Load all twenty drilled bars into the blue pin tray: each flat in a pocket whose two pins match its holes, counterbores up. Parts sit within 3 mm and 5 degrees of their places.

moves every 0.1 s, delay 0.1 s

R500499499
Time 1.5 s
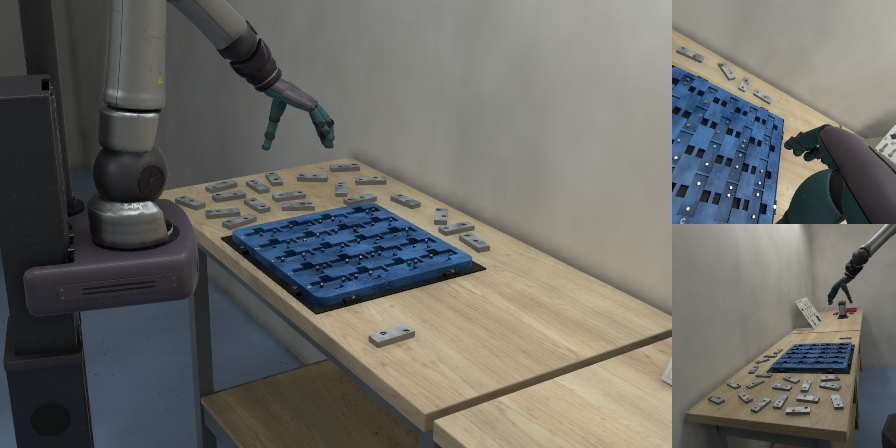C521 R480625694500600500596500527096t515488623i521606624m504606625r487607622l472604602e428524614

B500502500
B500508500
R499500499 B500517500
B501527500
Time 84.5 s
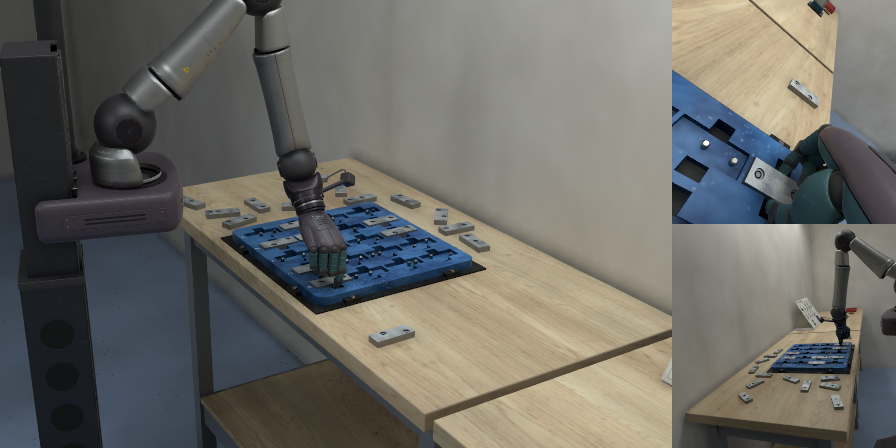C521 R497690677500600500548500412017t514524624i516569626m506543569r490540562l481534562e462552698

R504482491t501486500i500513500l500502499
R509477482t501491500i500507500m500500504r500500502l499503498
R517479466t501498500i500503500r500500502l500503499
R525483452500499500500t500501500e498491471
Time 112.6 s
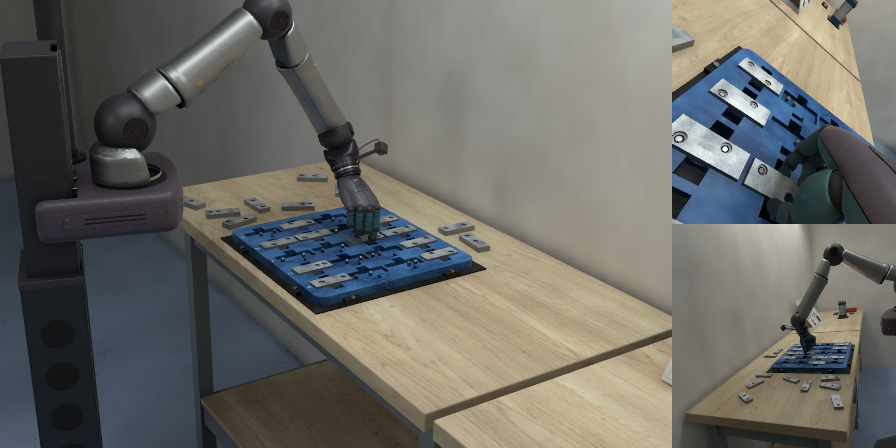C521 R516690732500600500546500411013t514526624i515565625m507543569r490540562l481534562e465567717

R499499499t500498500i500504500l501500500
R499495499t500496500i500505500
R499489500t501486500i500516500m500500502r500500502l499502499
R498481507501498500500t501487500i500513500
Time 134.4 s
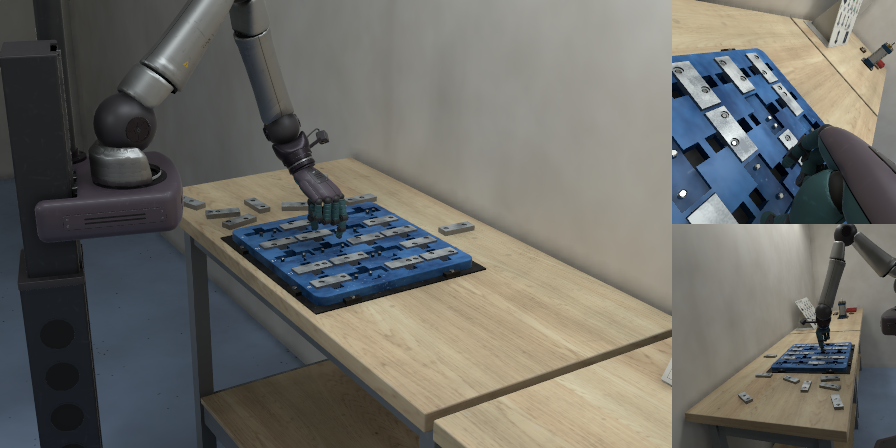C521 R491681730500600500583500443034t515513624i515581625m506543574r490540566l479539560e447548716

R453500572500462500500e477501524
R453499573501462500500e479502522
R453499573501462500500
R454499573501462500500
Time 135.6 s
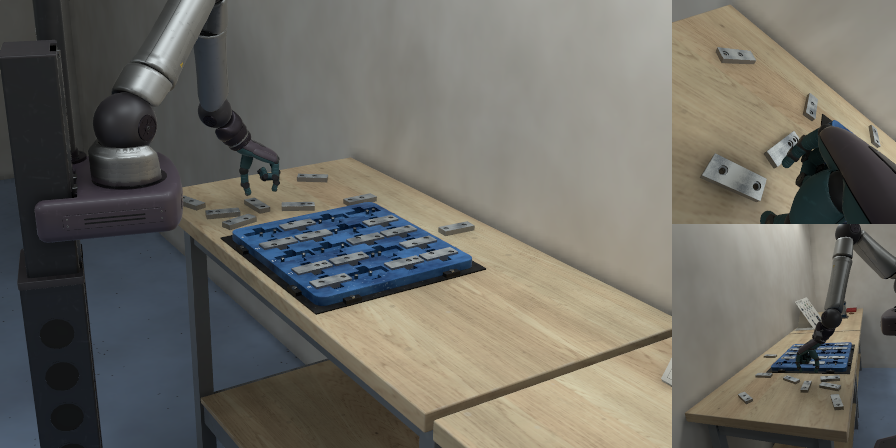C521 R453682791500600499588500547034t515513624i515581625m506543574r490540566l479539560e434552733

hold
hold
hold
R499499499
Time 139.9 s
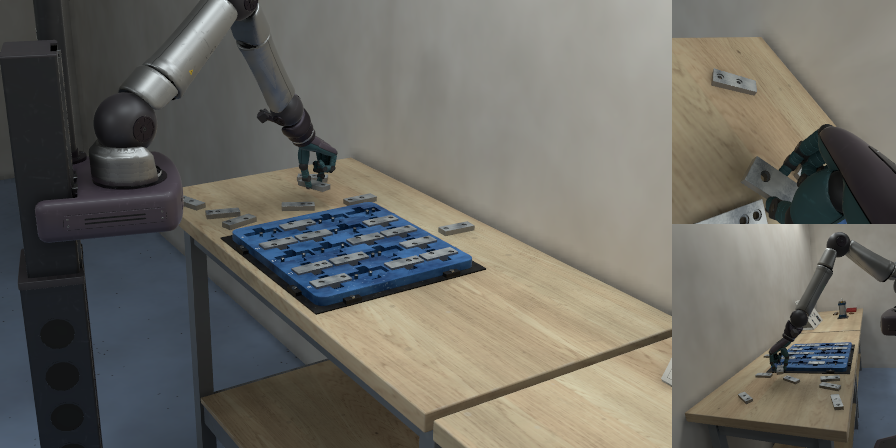C521 R489682802499600500560501580012t516528624i515566625m506543569r490540563l481534562e451561728

R549499490500482499500e583545428
R552497485500479500500
R552496478501476500500
R550495466501472500500
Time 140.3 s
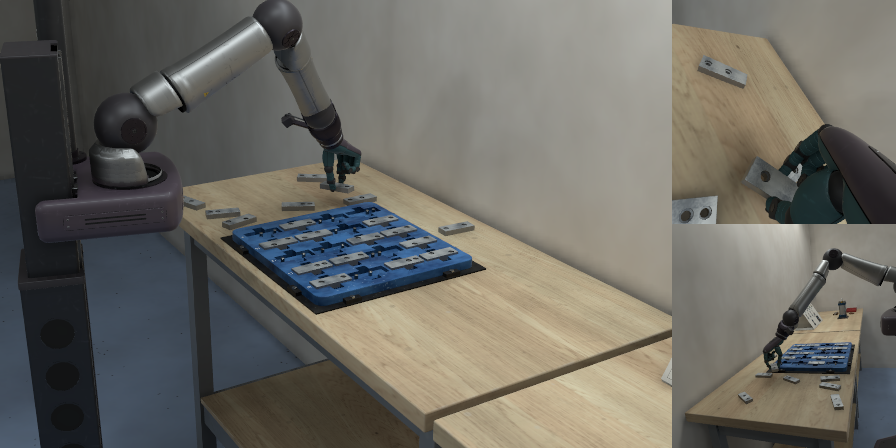C521 R502683800500600499546501589012t516528624i515566625m506543569r490540563l481534562e470571713

R547495455502469500500e545583407
R537495439502466500500e530576410
R525496425502463500500
R509497415502464500500
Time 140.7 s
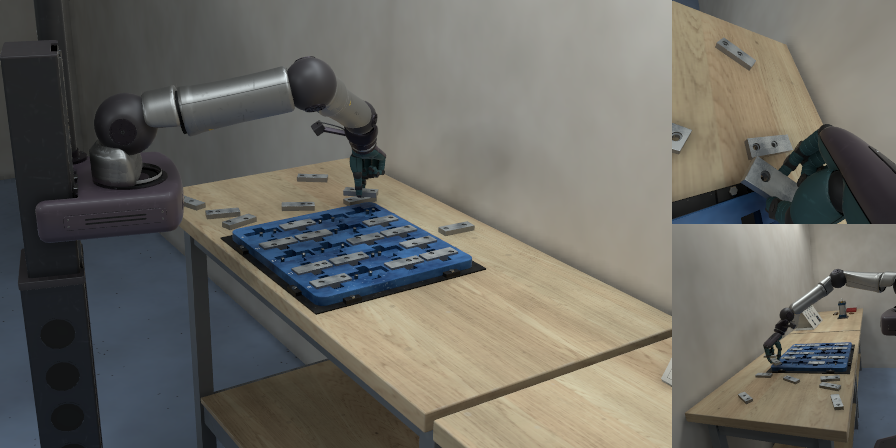C521 R516682784500600499512501599012t516528624i515566625m506543569r490540563l481534562e488598678

R495497410501465500500
R481498410501469500500e488524422
R472499411500471500500
R465500412500474500500
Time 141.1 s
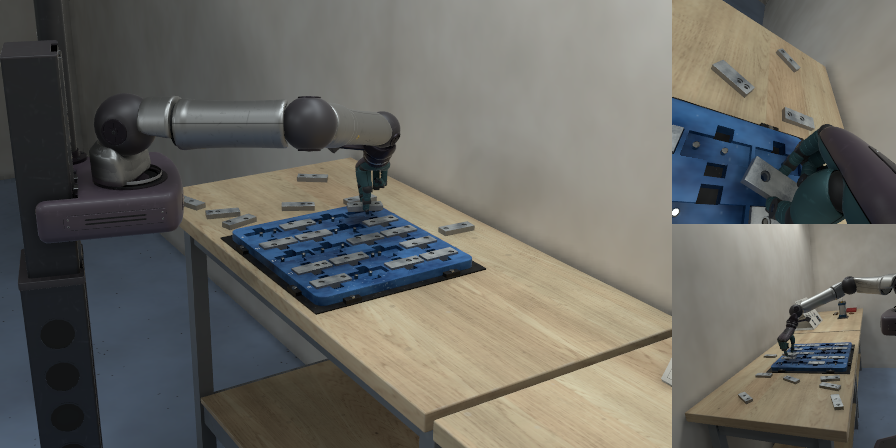C521 R514681756500600500479500598012t516528624i515566625m506543569r490540563l481534562e485607653

R461500414500476500500
R460502420499479500500e471504438
R461504429499482501500
R467508443499486501500
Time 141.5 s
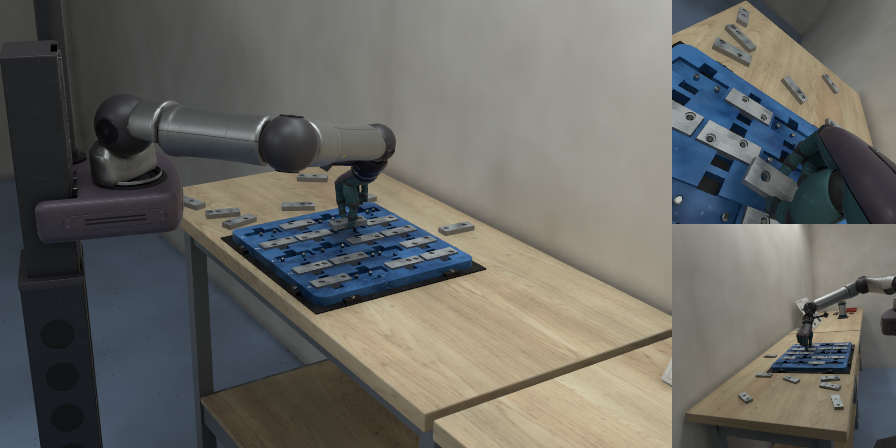C521 R503682732501600501457499590012t516528624i515566625m506543569r490540563l481534562e477609633

R474512458499490501500
R483512474
hold
R495504495499498500500
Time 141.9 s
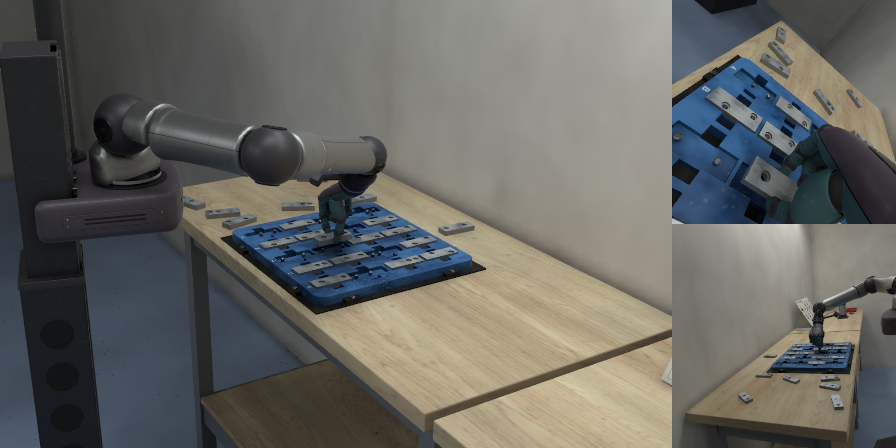C521 R497685721500600501450499586012t516528624i515566625m506543569r490540563l481534562e472610625

R497501498
hold
hold
hold
hold
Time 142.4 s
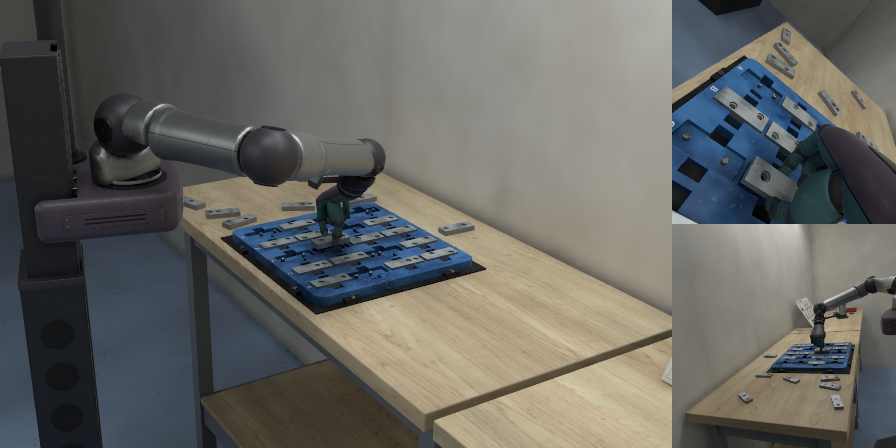C521 R496685720500600500449500586012t516528624i515566625m506543569r490540563l481534562e472610625

hold
R499499501
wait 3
R500501500
R500503500
R500505500
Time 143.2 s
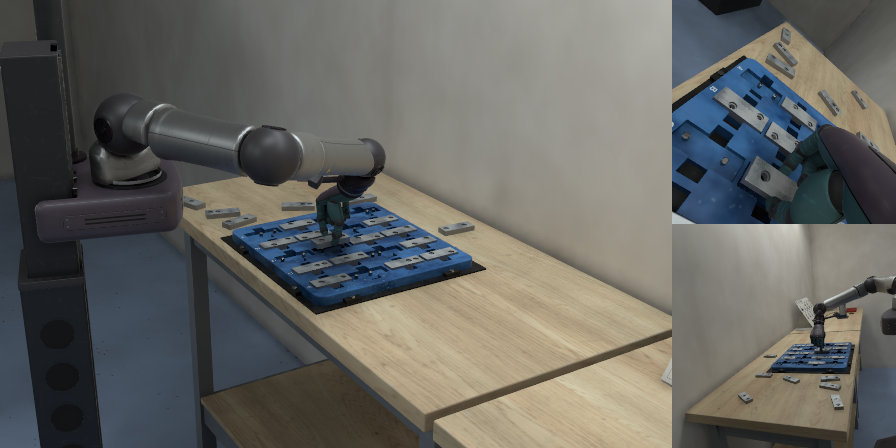C521 R497686721500600500449500586012t516528624i515566625m506543569r490540563l481534562e472610625

R499506500
R499506500
R499506500
R499507500
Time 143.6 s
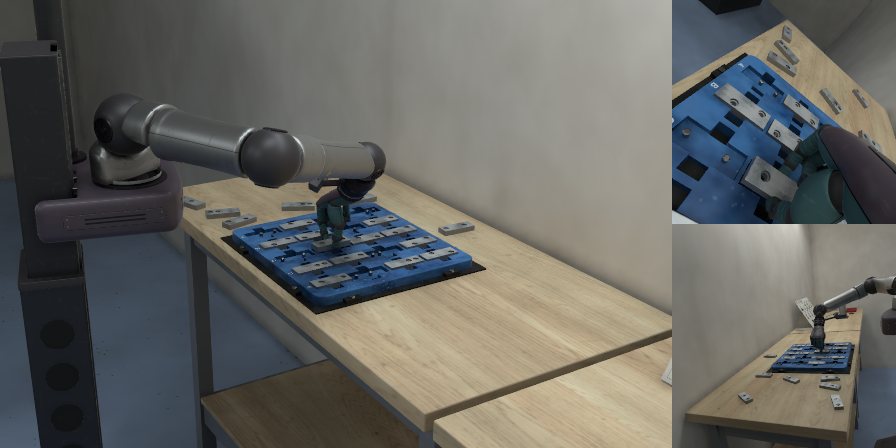C521 R497687721500600500449500586012t516528624i515566625m506543569r490540563l481534562e472611625

R499507500500499500500
R499506500
hold
hold
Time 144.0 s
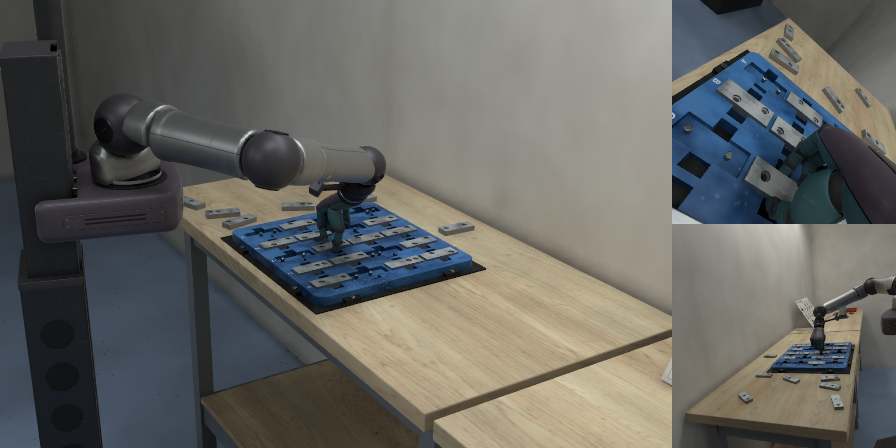C521 R497690721500600500448500585012t516528624i515566625m506543569r490540563l481534562e472612626

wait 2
R499500500t502522493i504477492l500500501
Rt499500500i500499500l500501500
Rt500498500i500502500l501500500
R499499499t500497500i499504500l501500500
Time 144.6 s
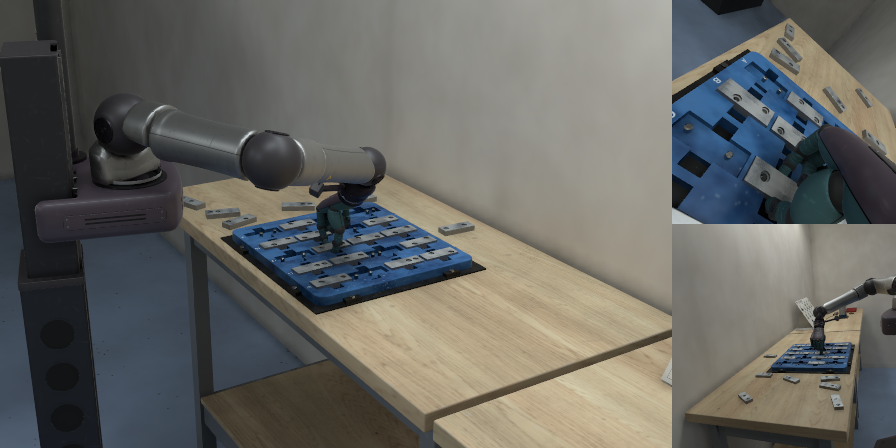C521 R497690721500600500448500585014t516526624i516567626m506543569r490540562l481534562e472612626

R499495499t500490500i500510500m500500501r500500501l500501500
R498489501t500485500i500516500m500500502r500500502
R493481506500496500500t500489500i500510500l499503498e502495502
R485477513500491500500t499491500m500500504r500500502l500502499
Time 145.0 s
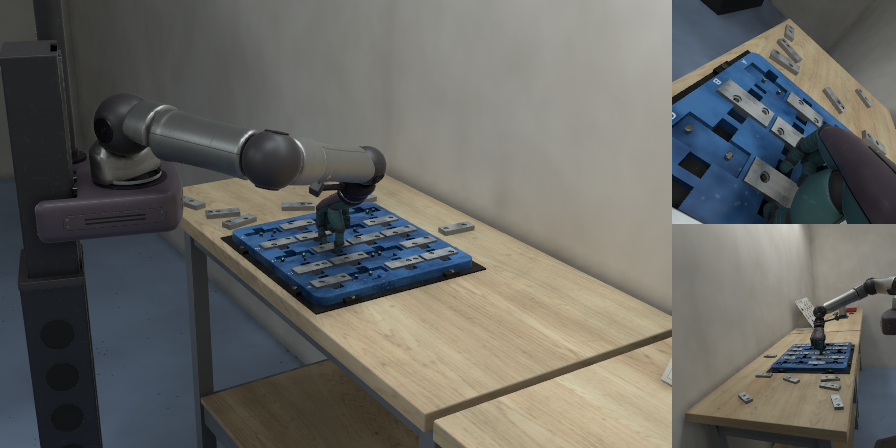C521 R497688721500600500448500585028t516518624i515577626m506543570r490540564l480535562e472611626

R472479525500484500500r500500502
R460483536500477500500t499500500l500501500
R449490547500470500500t500502500i500499500
R442495554500465500500l500501500
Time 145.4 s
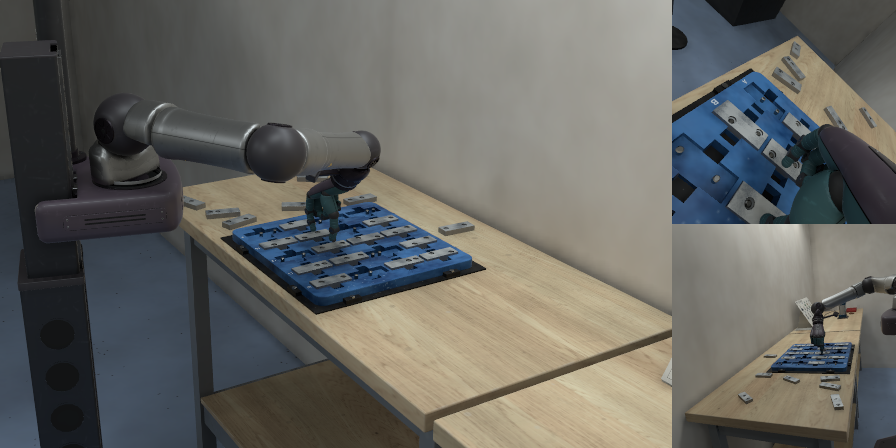C521 R488682728500600500434500575036t515511624i515581626m506543574r490540566l479537561e477609633

R438498557500463500500l500501500e531507567
R436499558500462500500l500501500e528509575
R435499559500462500500e524509582
R435499559500462500500l500501499e518507589
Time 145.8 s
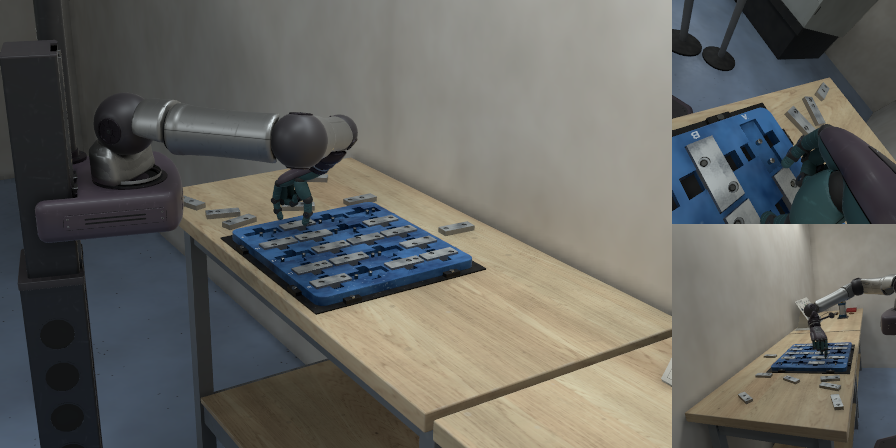C521 R470682746500600500411500545034t515513624i515580626m506543574r490540566l479538561e486611655

R435499559500462500500e512507595
R434499559501461500500
R434499559501461500500
R434498559501461500500e484509605
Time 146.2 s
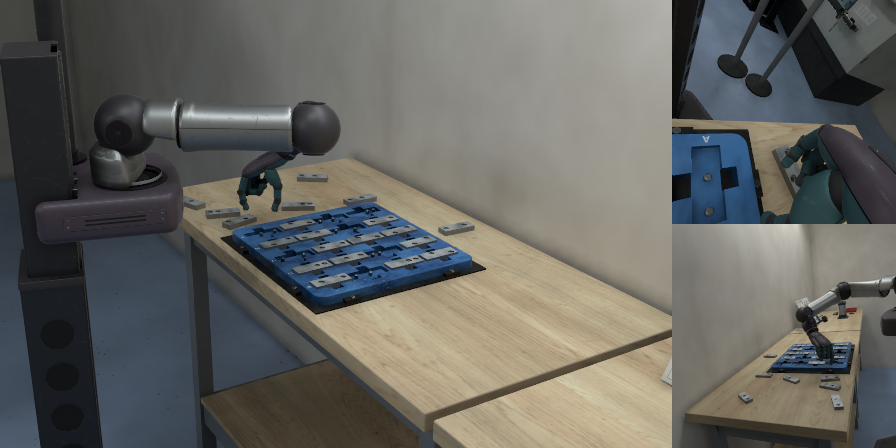C521 R451682764500600500400500506034t515513624i515580626m506543574r490540566l479539560e488612685

R435499558500461500500
R435499558500461500500
R435500558500462500500
R435499557500462500500e442506597
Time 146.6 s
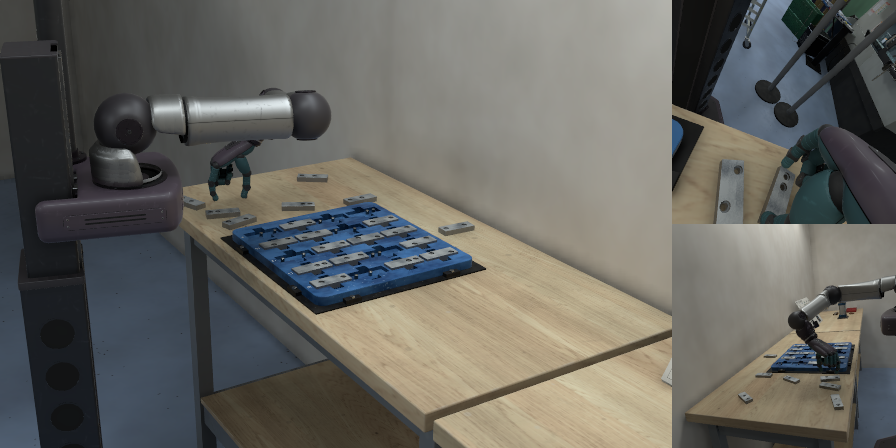C521 R431681782500600500406500465034t515513624i515580626m506543574r490540566l479539560e479614717

R439499553500465500500
R446499546501469500500
R458499535501476500500
R470499524501483500500
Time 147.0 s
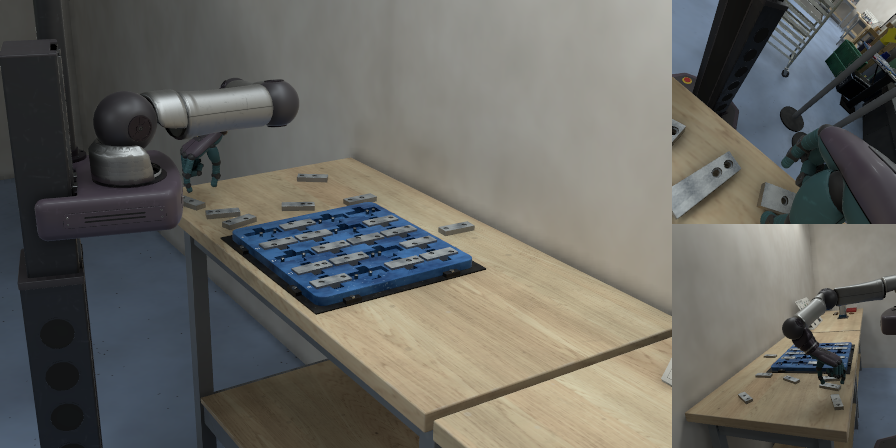C521 R414682799500600500425499434034t515513624i515580626m506543574r490540566l479539560e461615741

R483499514
R491499506
R497499502500498499500
hold
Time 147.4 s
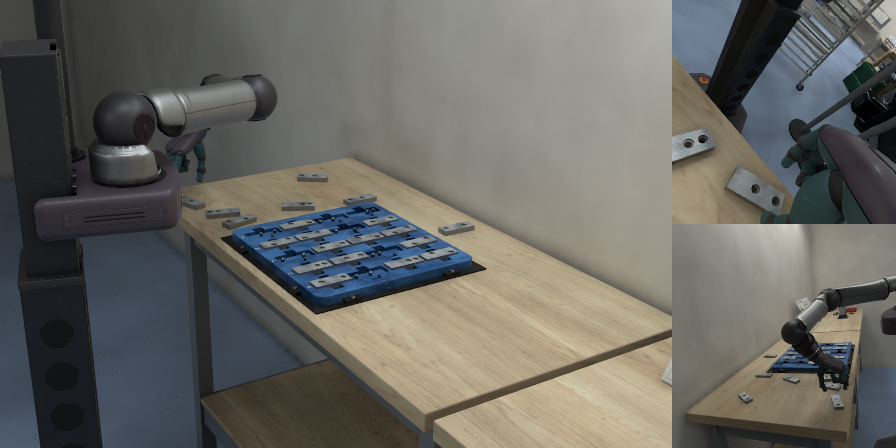C521 R408681804500600500433500426034t515513624i515580626m506543574r490540566l479539560e455615746

hold
hold
R500512496t500505500i500495500
R501525494e500516499
